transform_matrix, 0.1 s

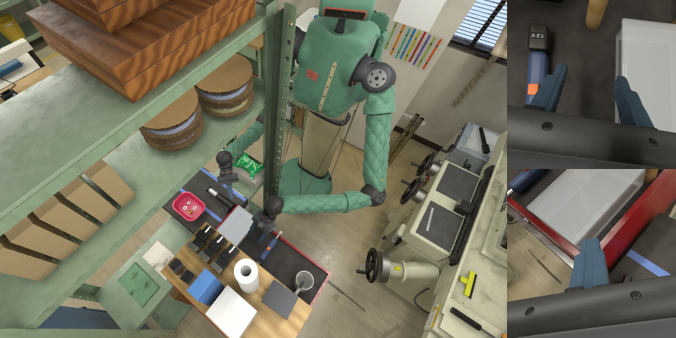R 787 -88 92, 54 63 -56, 75 -66 -1, 0. L 879 148 103, 62 -9 -78, -15 -99 0, 56. Camera 1167 417 1355, -40 -35 -85, -62 78 -3
right matrix: 0.375 0.753 0.540 0.787 0.418 -0.657 0.627 -0.088 0.827 -0.010 -0.562 0.092; gripper: 0.000
left matrix: 0.771 -0.150 0.619 0.879 -0.117 -0.989 -0.094 0.148 0.626 0.000 -0.780 0.103; gripper: 0.056

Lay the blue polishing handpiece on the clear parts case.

right matrix: 0.375 0.753 0.540 0.787 0.418 -0.657 0.627 -0.088 0.827 -0.010 -0.562 0.093
left matrix: 0.780 -0.037 0.625 0.874 -0.028 -0.999 -0.024 0.199 0.625 0.001 -0.781 0.101
